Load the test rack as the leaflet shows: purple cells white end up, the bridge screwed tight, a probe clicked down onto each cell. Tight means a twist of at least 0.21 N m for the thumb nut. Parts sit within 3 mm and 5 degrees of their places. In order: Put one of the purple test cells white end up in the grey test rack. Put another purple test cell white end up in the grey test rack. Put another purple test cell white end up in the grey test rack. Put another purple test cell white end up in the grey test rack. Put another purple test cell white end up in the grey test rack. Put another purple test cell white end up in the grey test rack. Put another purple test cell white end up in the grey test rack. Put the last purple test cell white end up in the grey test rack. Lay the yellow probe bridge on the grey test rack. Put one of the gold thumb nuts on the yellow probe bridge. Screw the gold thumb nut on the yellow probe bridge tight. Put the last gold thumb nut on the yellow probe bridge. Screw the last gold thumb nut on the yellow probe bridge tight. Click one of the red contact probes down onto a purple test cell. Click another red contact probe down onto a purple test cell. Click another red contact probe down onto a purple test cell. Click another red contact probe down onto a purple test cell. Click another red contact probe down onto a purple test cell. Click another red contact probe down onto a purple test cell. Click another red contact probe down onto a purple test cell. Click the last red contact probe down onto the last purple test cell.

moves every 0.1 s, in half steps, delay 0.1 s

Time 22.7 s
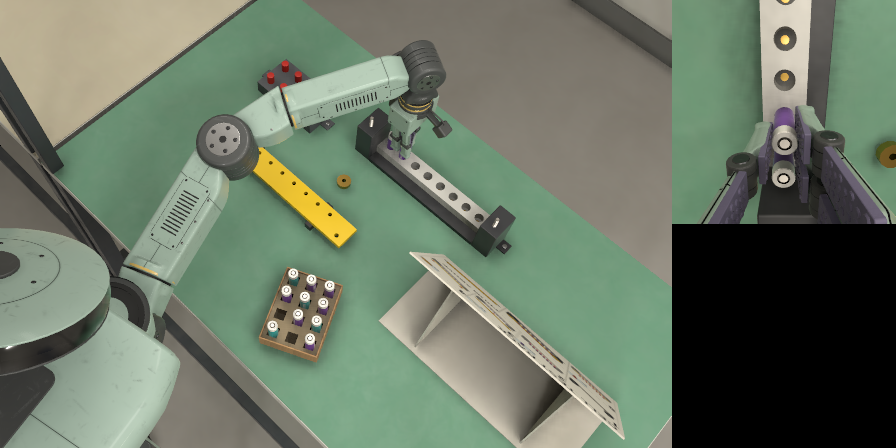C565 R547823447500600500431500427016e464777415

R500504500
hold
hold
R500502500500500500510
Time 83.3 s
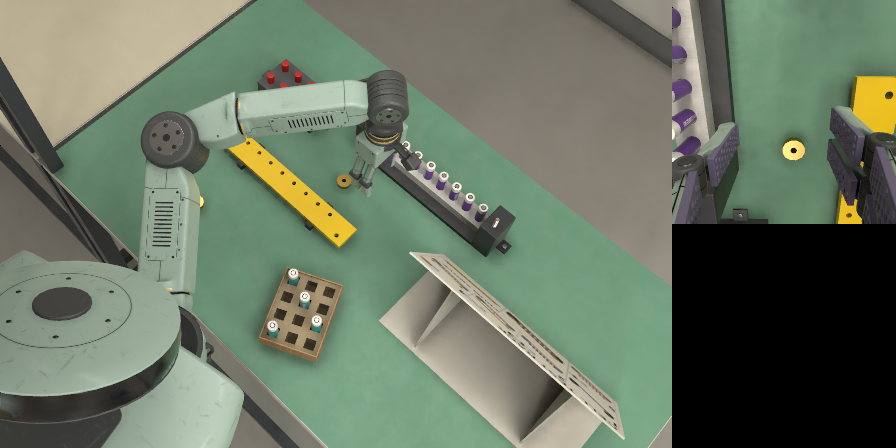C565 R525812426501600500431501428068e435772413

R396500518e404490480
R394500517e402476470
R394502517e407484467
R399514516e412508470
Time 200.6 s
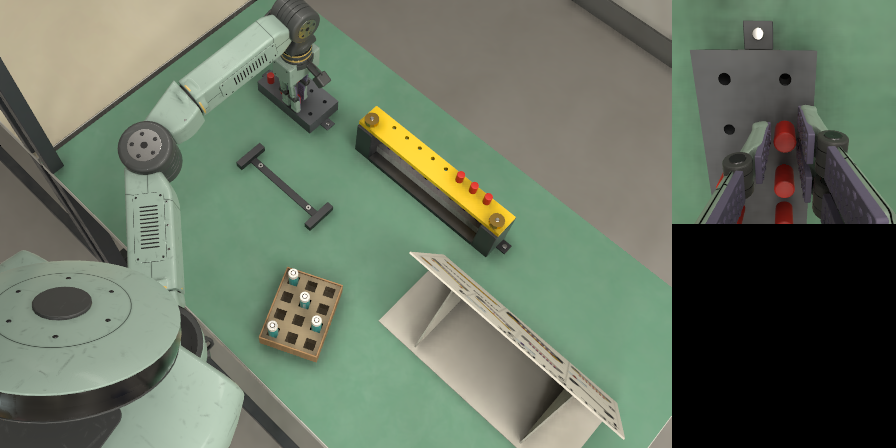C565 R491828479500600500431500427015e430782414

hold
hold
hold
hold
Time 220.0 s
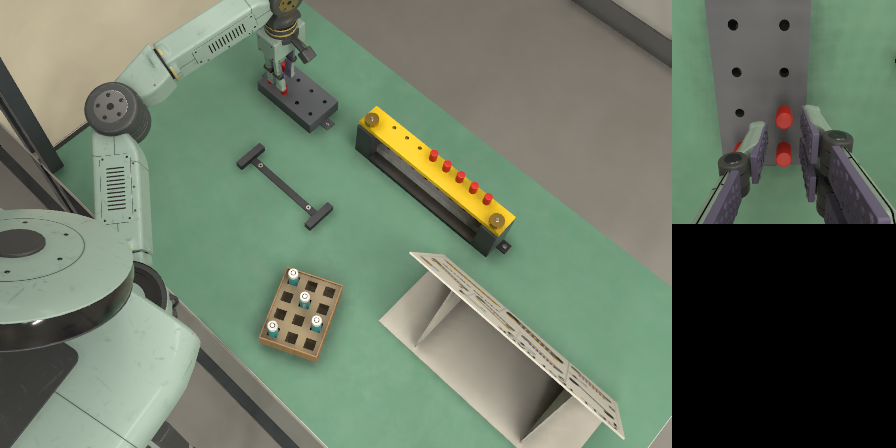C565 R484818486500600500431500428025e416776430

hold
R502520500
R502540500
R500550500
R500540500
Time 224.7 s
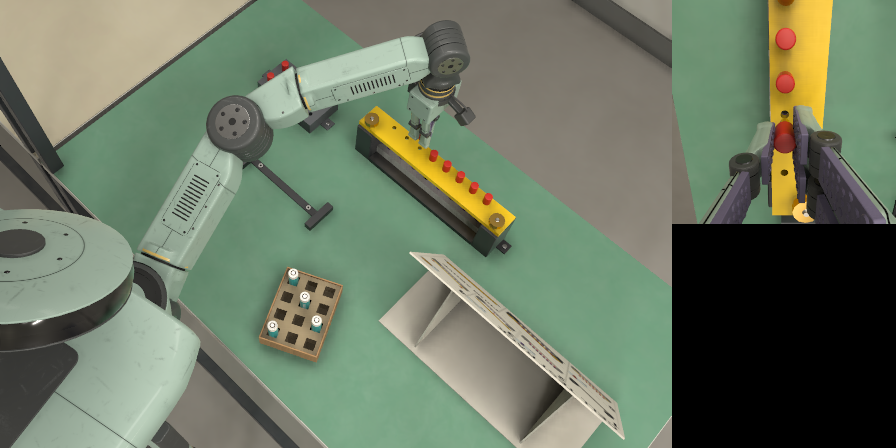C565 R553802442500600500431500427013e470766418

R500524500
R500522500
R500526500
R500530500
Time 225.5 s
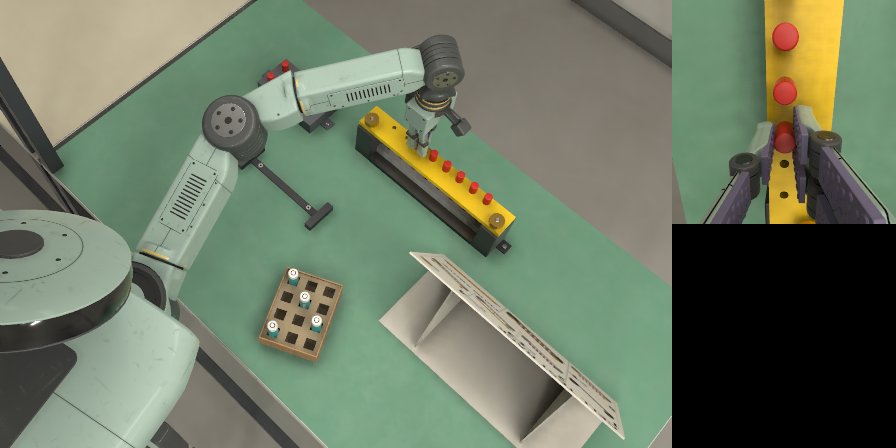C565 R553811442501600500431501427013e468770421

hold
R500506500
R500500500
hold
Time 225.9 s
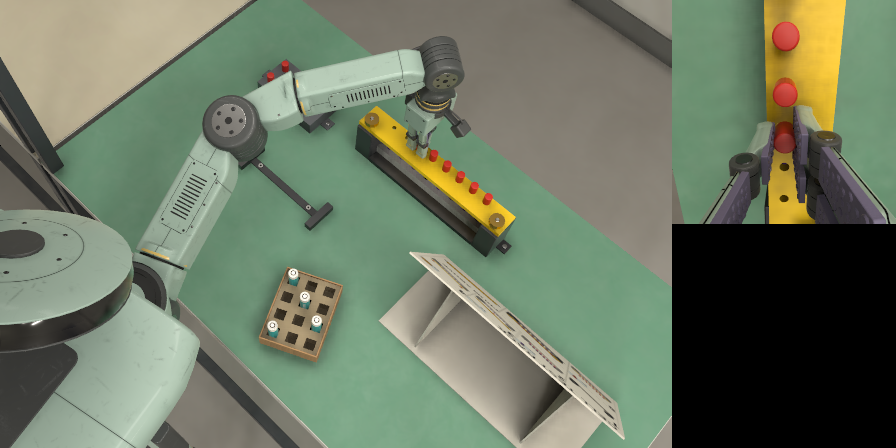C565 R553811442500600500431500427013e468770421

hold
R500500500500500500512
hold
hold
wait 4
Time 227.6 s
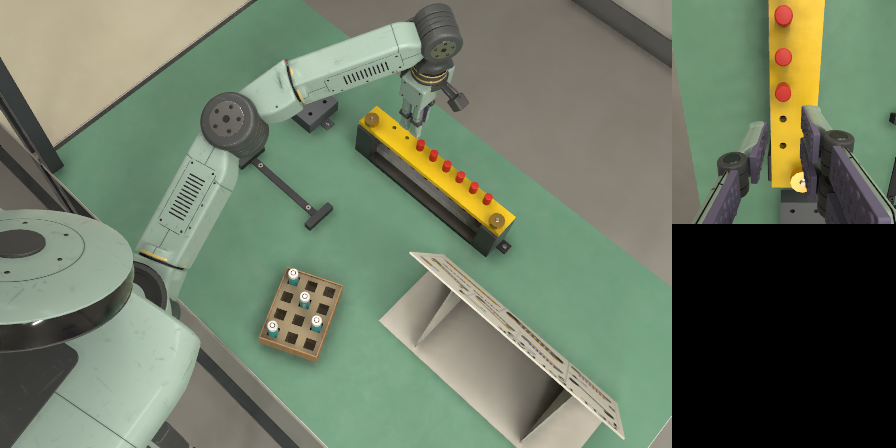C565 R546793448500600500431500427026e466762418

R415510576
R417522575
R418526573
R418528571
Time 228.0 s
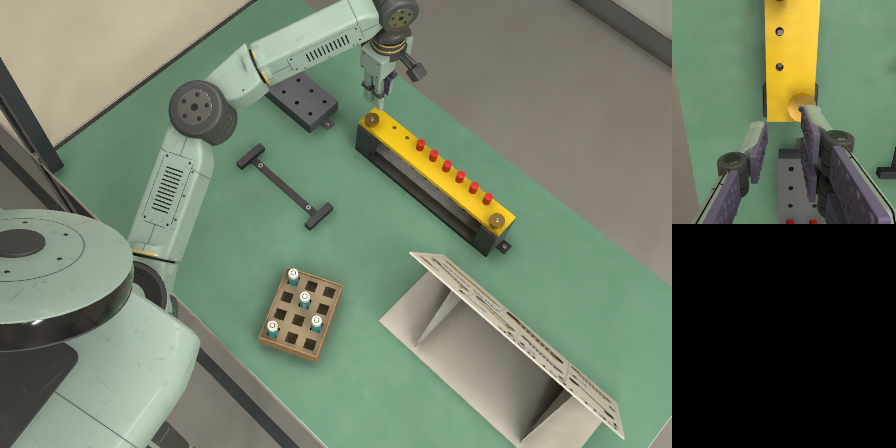C565 R528797463500600500431500427026e451764425

R418528571
R418528573
R420526571
R417526575
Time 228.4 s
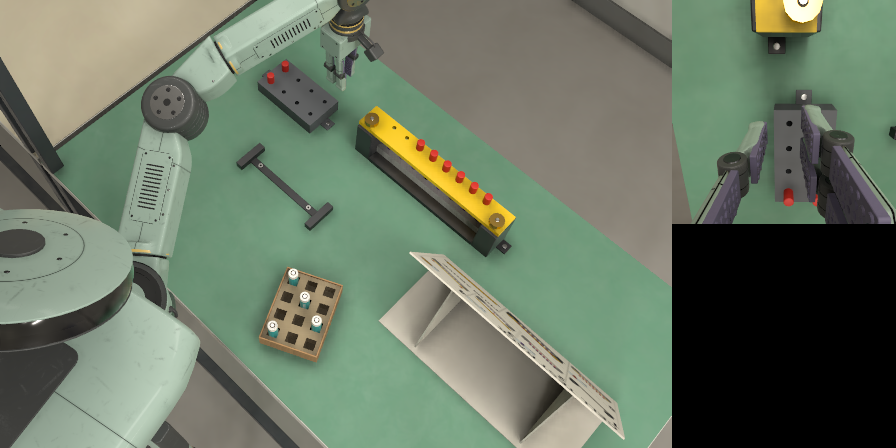C565 R510803479500600500431500427026e440767428

R418526573
R420528571
R422532570
R426538564
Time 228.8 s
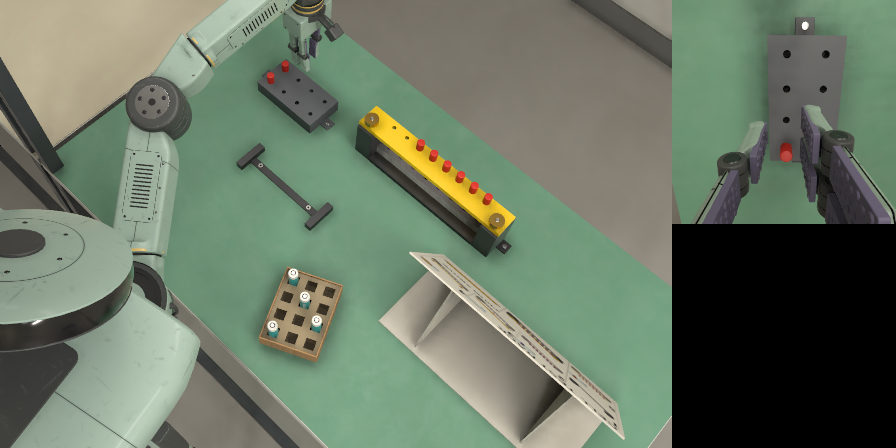C565 R492809494500600500431500427026e433771430

R448548544
R470552527
R490534510
R497514504
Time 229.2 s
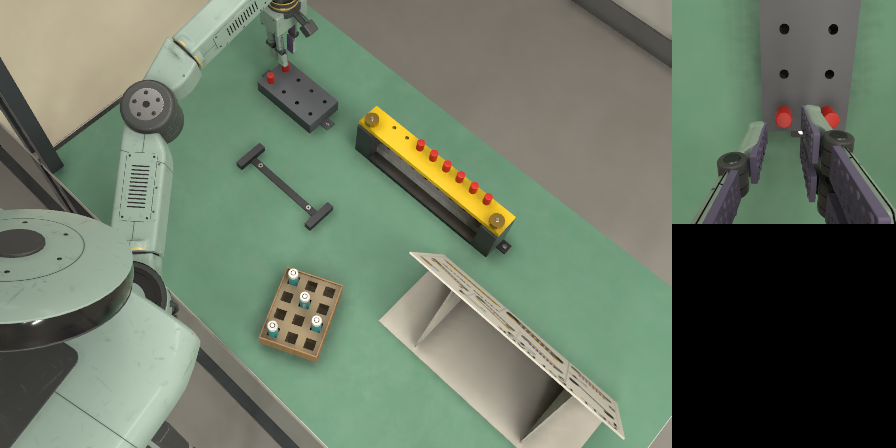C565 R484818501500600500431500427026e430776431

hold
R500500500
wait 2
R502520500
R502540498
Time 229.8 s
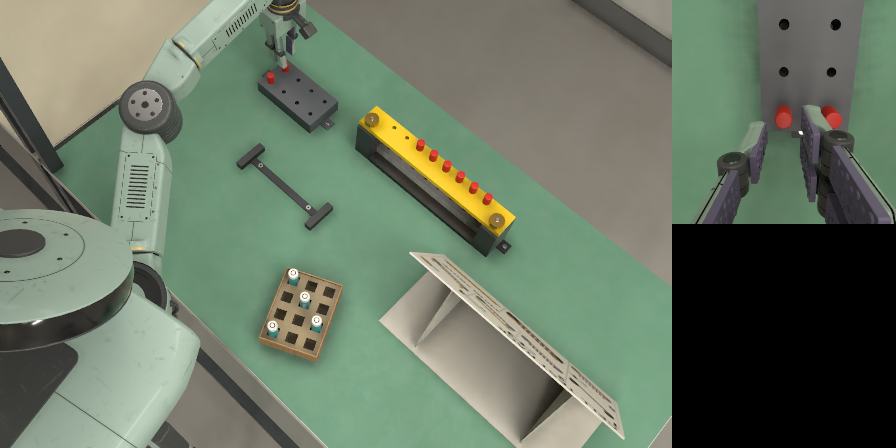C565 R484819501500600500431500427026e429777431

R500548500
R500542500
R500524500
hold
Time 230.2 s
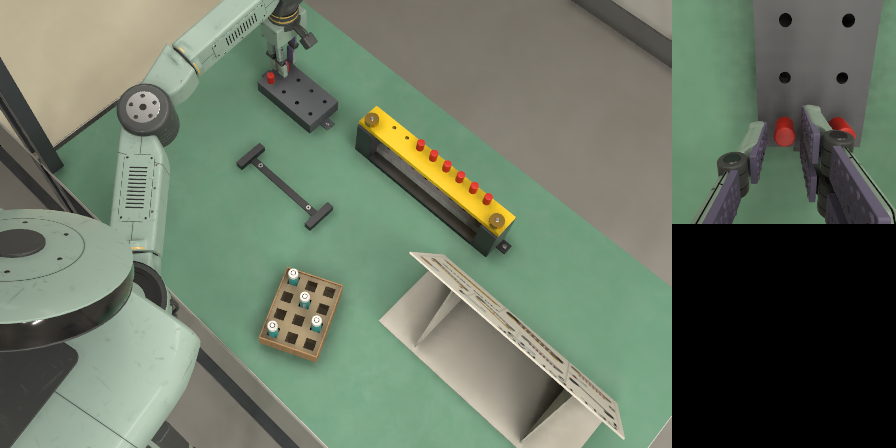C565 R484828501500600500431500427026e427781432

hold
hold
hold
R500500500500500500475
hold
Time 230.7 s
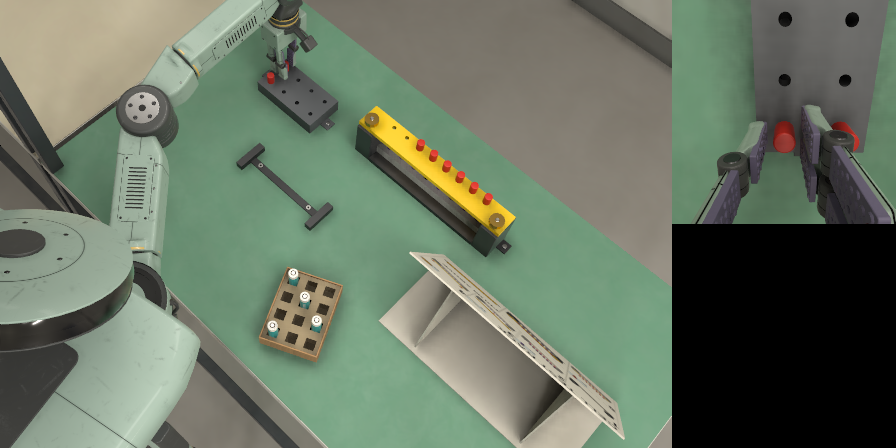C565 R484828501500600500431500427024e427781432

hold
hold
hold
hold
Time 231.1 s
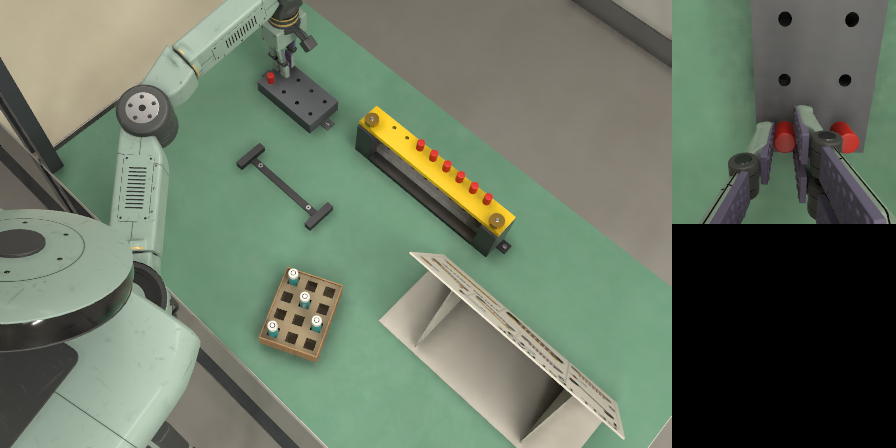C565 R484828501500600500431500427014e427781432

hold
hold
hold
hold
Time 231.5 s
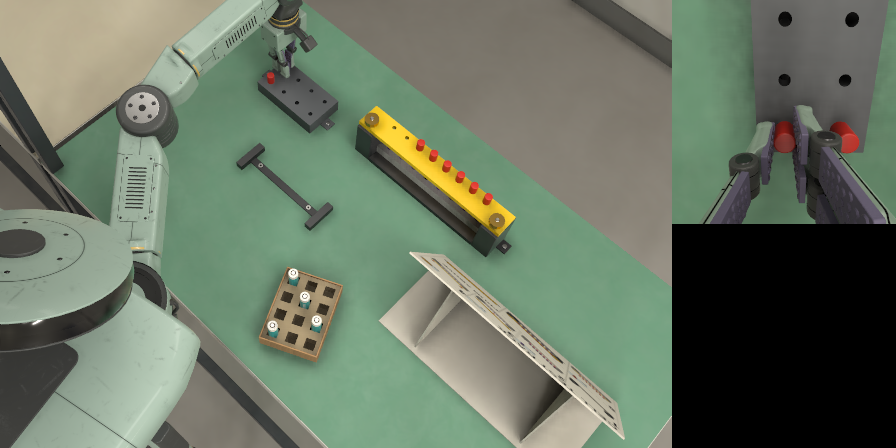C565 R484828501500600500431500427013e427781432

R500470500
R502440498
R513416488
R525416477
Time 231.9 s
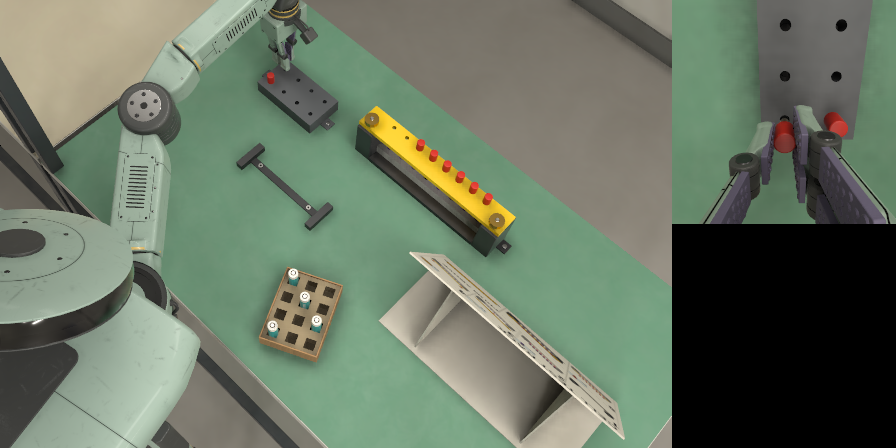C565 R485817500500600500431500427013e430775431

R547428459
R565446444
R574458436
R577468434
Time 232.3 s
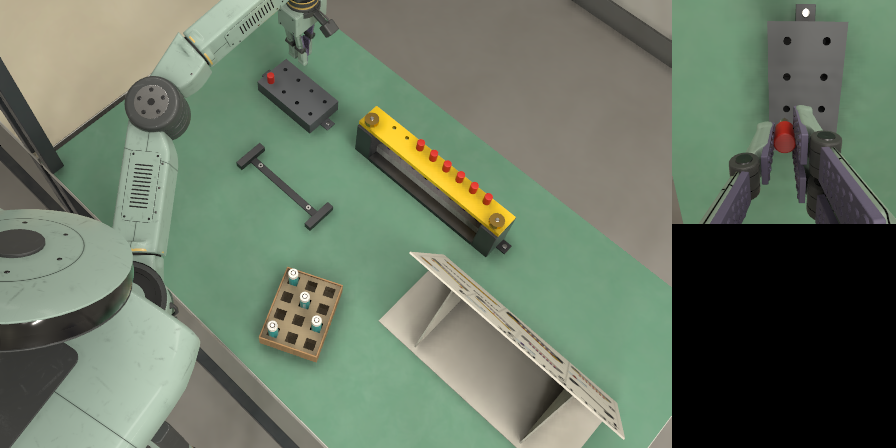C565 R498804489500600500431500427013e436768429

R580470431
R580470431
R580470431
R577472432
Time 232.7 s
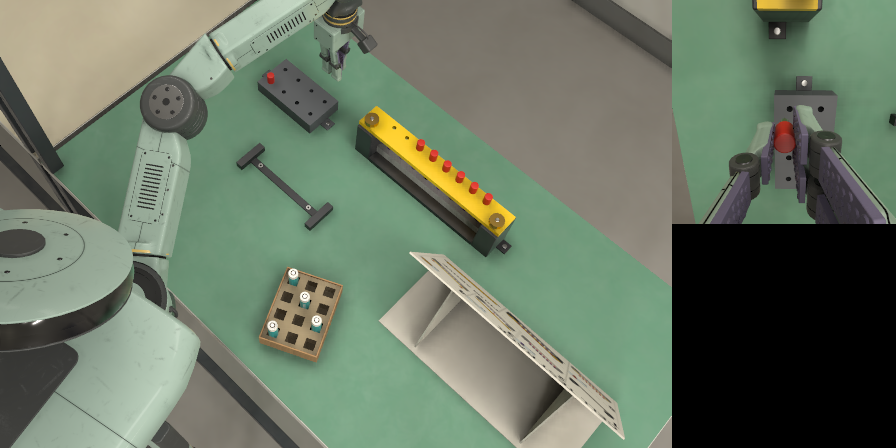C565 R515798475500600500431500427013e444765426

R578470430
R577470432
R580474431
R577482432
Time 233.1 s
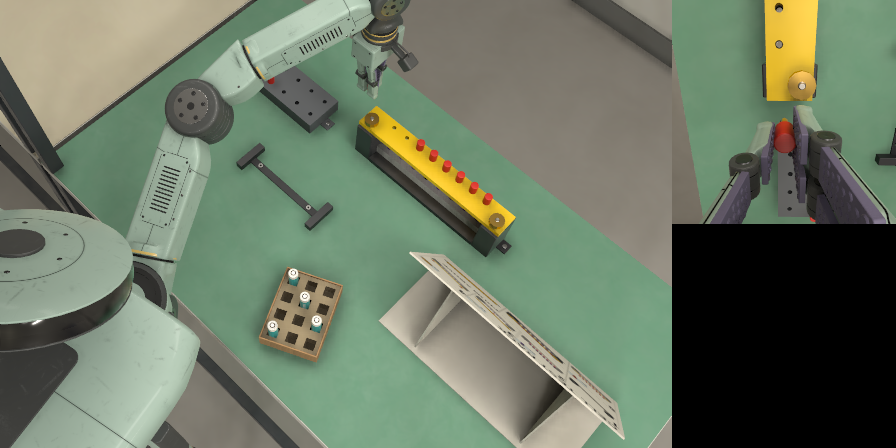C565 R533792460500600500431500427013e457761422

R574504436
R567530442
R547552461
R522556482
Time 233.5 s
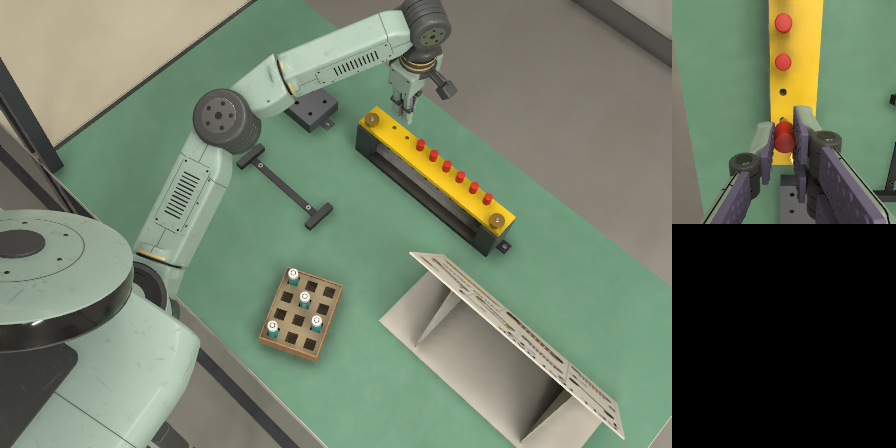C565 R547797448499600500431500427013e466763419

R505536497
R500514500
hold
hold
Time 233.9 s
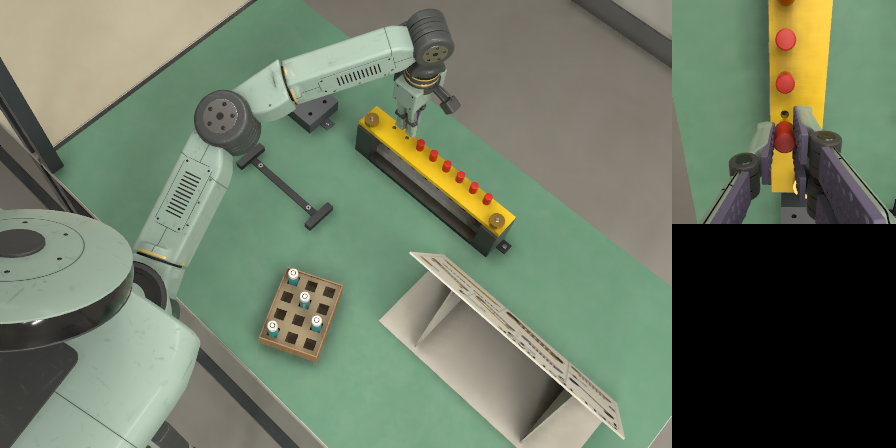C565 R547802447500600500431500427013e465766420

hold
R498510502
R498520502
R500524500
R500522500
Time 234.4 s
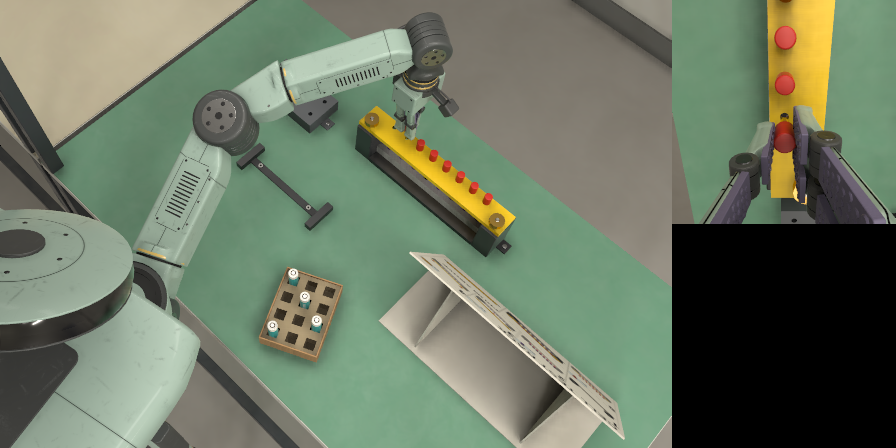C565 R547805448500600500431500427013e464767422

R500524500
R500530500
R500534502
R500530502
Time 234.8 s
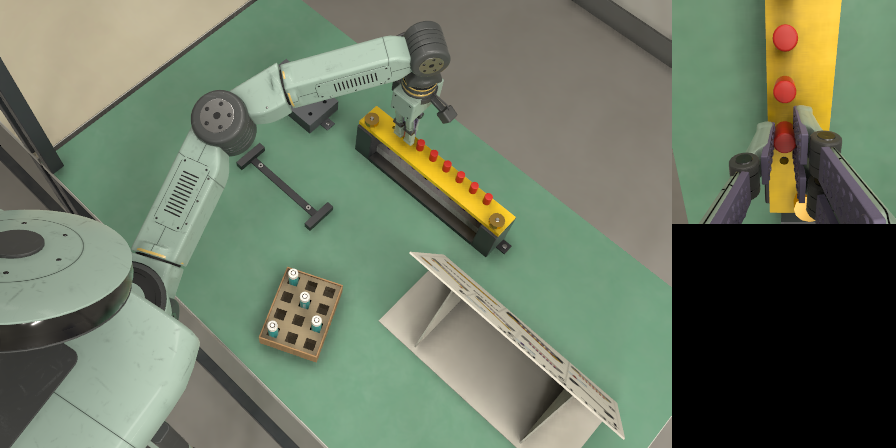C565 R547809447501600500431501427013e463769423

R500526502
hold
hold
R500506500
R500500500
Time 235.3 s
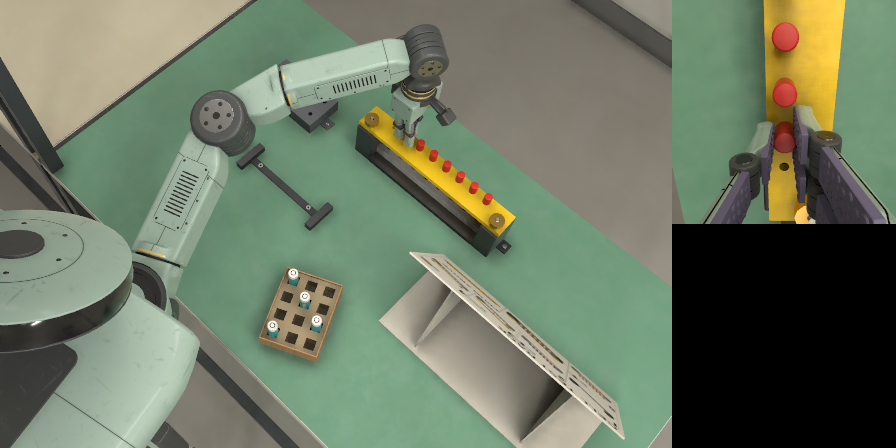C565 R547811447501600500431500427013e462770423

R500498500
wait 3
R498498502500500500511
hold
hold
R500498500
hold
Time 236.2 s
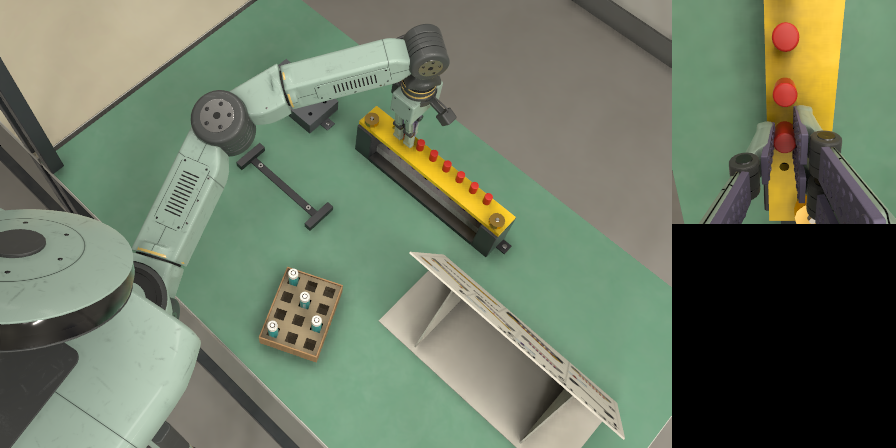C565 R547811447500600500431500427014e462770423

hold
R500500500
hold
hold
hold
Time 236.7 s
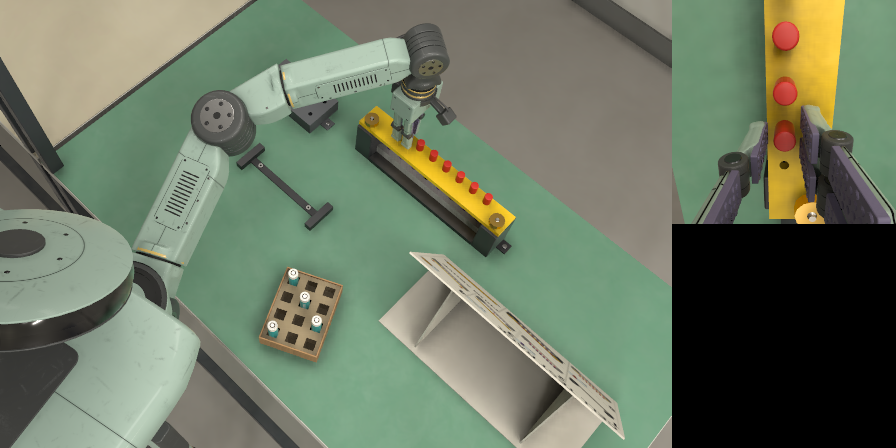C565 R547811448500600500431500427025e463770423

R500472500
R495444503
R479428512
R457438528
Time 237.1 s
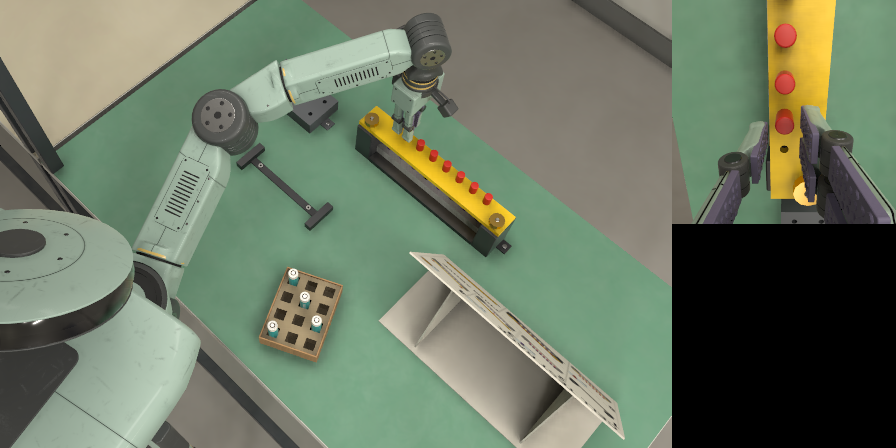C565 R545801448500600500431500427025e463765421

R436462544
R422492553
R413510558
R415516558e430514524
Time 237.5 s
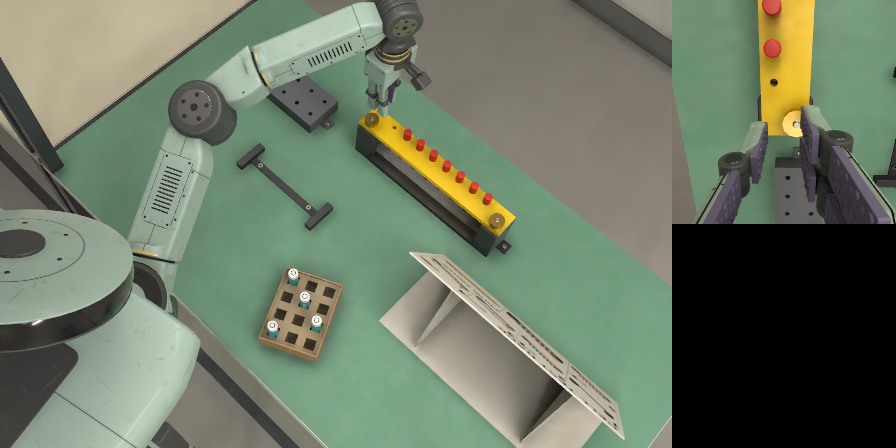C565 R529797459500600500431500427025e450764425

R415518556e432518521
R413518558
R415516556
R415516556
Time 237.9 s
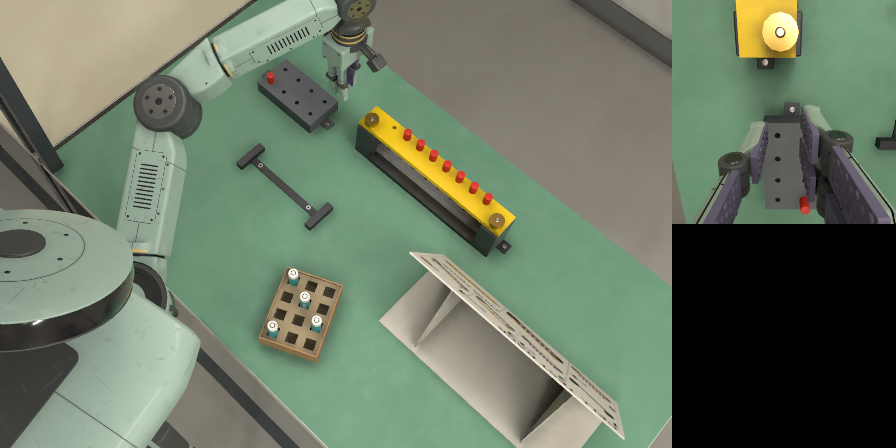C565 R511801471500600500431500427025e436767428

R415516556
R415518556
R413518558
R415522558
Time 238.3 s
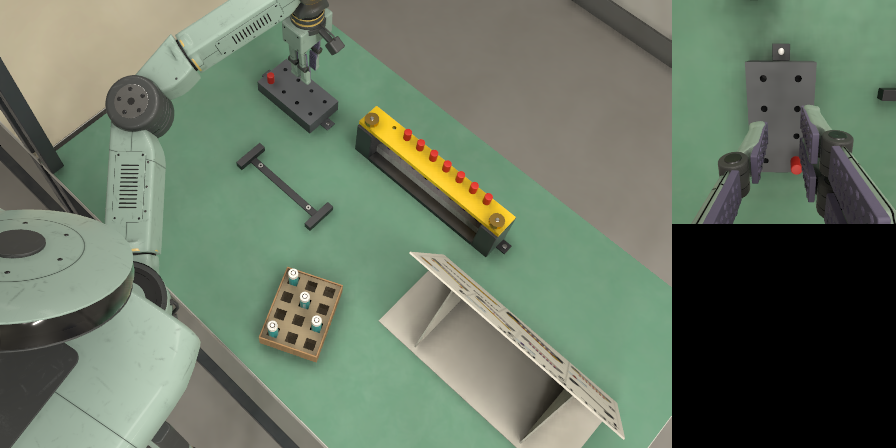C565 R492804483500600500431500427025e424769429

R422534553
R432548545
R453556531
R479552514
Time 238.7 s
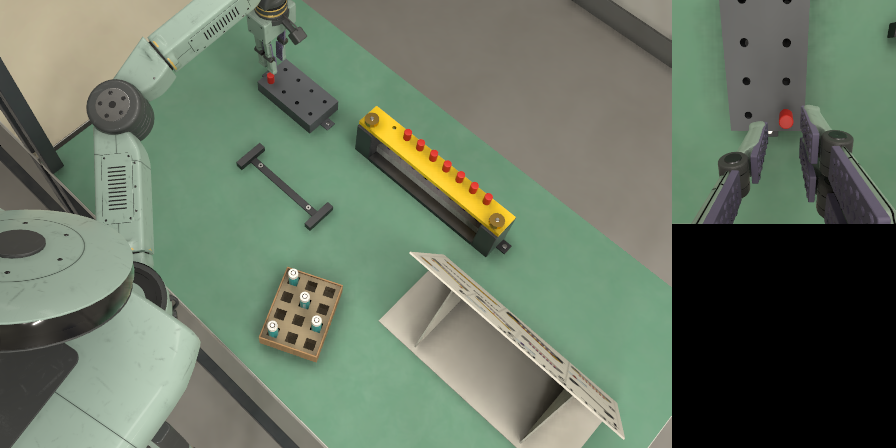C565 R477814492500600500431500427025e416774430

R495534505
R498514502
hold
hold
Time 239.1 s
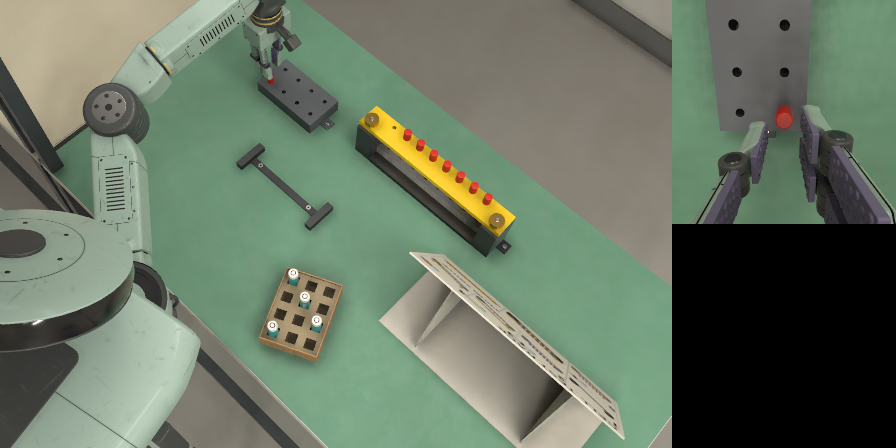C565 R477818493500600500431500427025e415777430

hold
R502520498
R502540498
R502550500
R500542500
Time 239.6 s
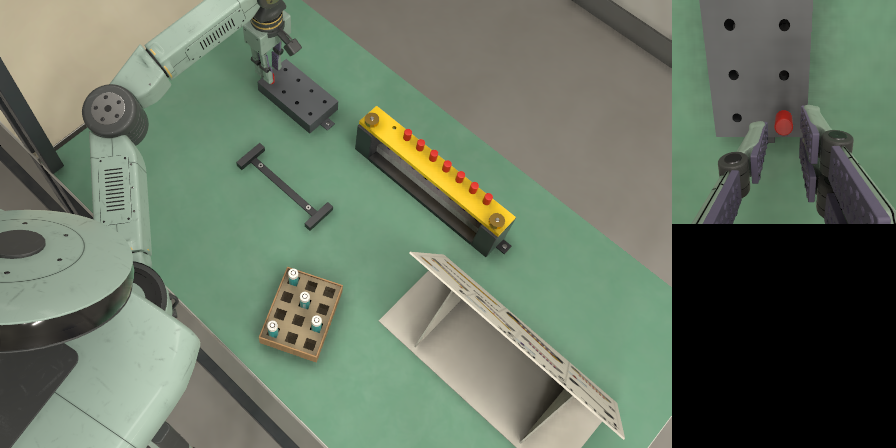C565 R477824493500600500431500427025e413780431

R500524500
R500508500
hold
hold
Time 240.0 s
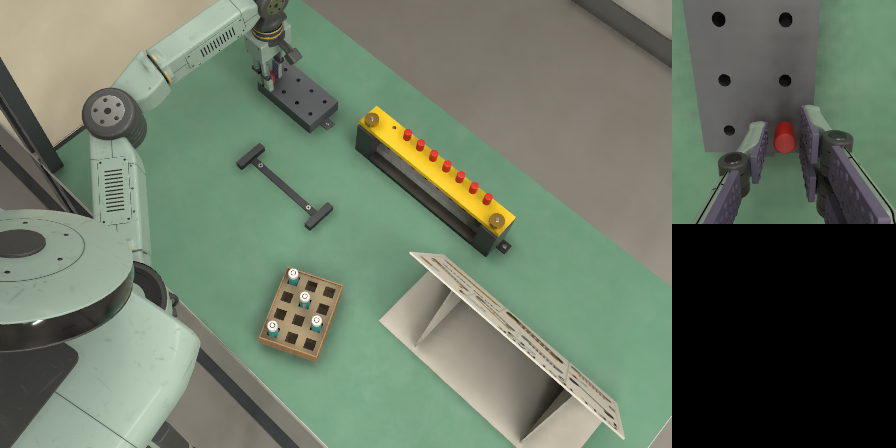C565 R477828493500600500431500427025e413781431

R500500500500500500475
hold
hold
hold
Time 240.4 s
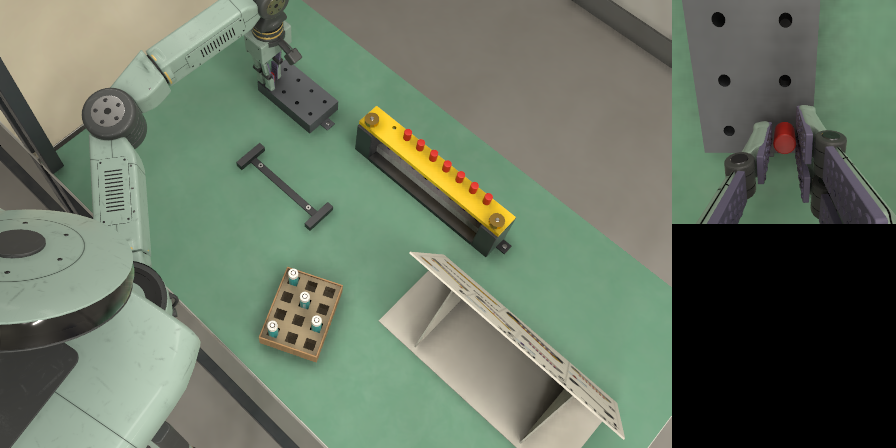C565 R477828493500600500431500427015e413781431

hold
hold
hold
hold
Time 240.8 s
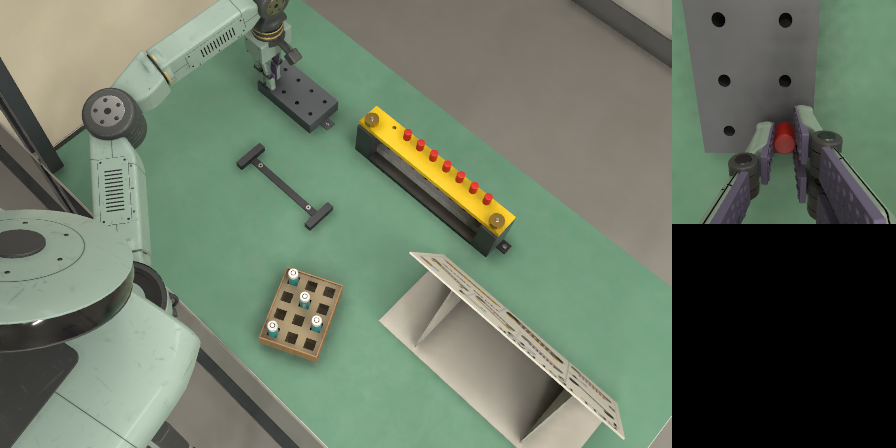C565 R477828493500600500431500427014e413781431

hold
hold
R500470500
R502438498
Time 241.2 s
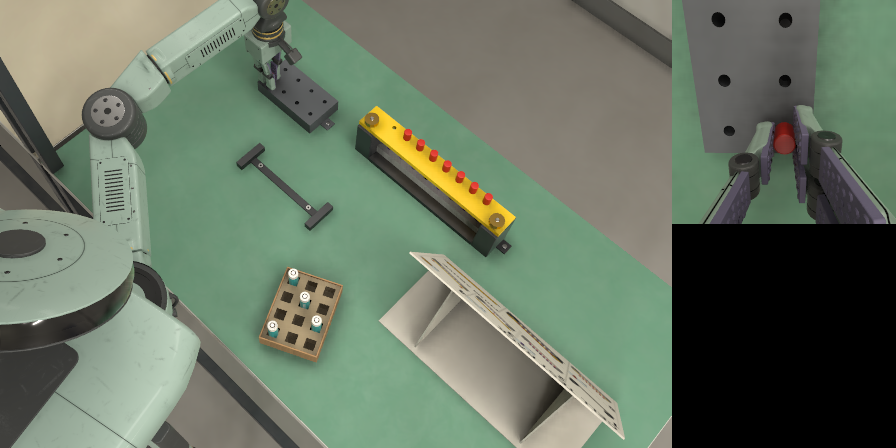C565 R477827493500600500431500427014e413781431

R516414491
R533414480
R556428465
R575450452
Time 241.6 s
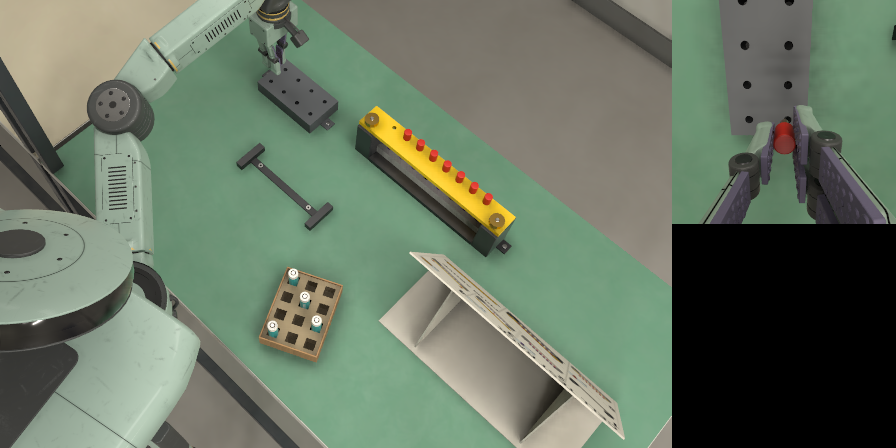C565 R484809489500600500431500427014e420772429

R587464444
R591472443
R589474443
R589474443
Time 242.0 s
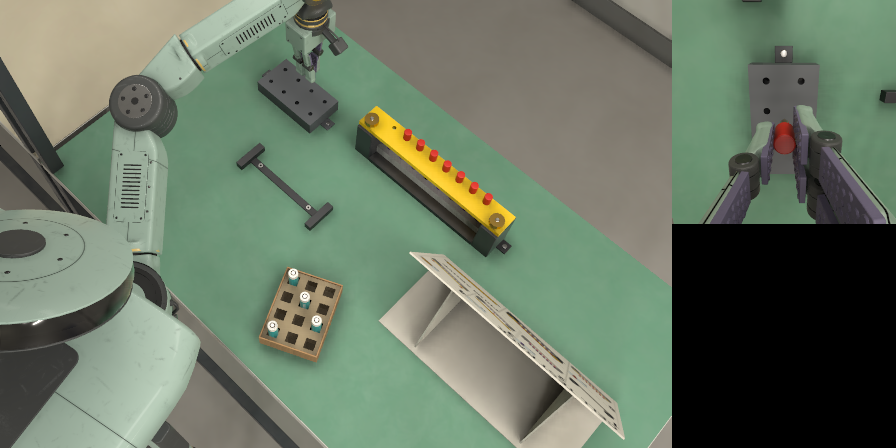C565 R503802477500600500431500427014e431767429

R592472441
R592472441
R589474443
R589478445
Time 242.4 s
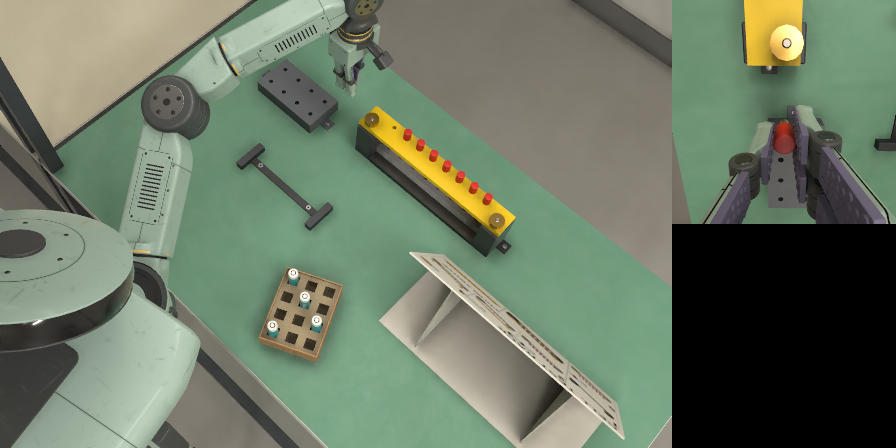C565 R523796465500600500431500427014e447764426

R589488443
R587502444
R561528461
R530546482
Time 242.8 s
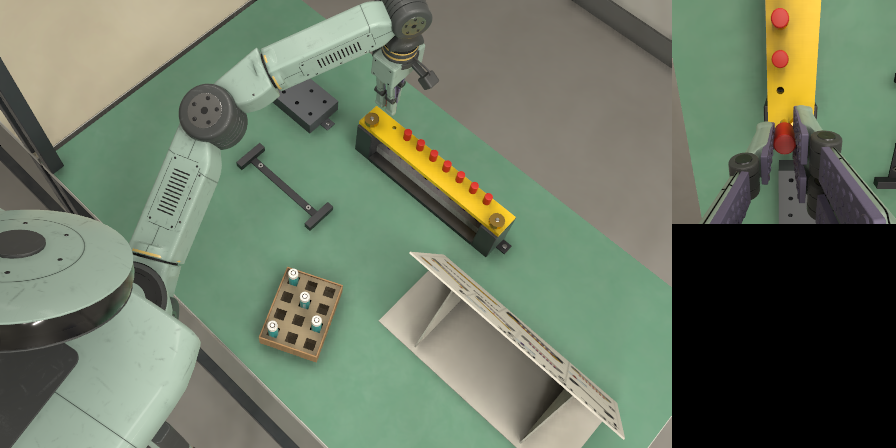C565 R540797454500600500431500427014e461764421

R509536496
R502516498
hold
hold
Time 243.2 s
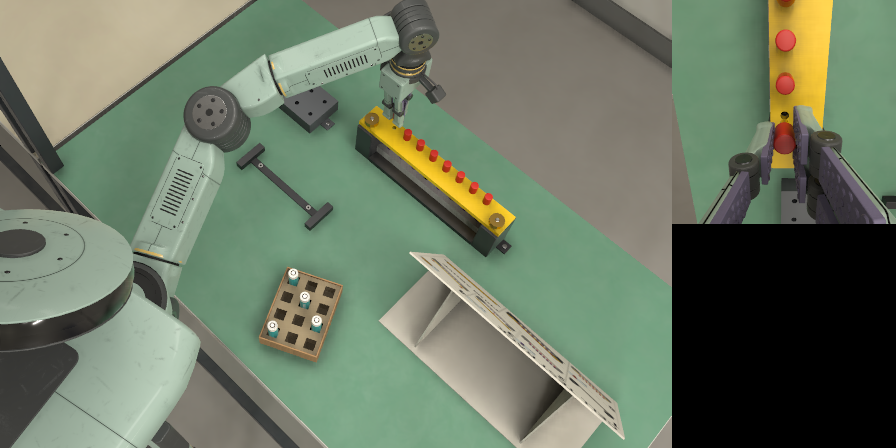C565 R541802453500600500431500427014e460767423

R500500502
hold
R500502500
R500510500
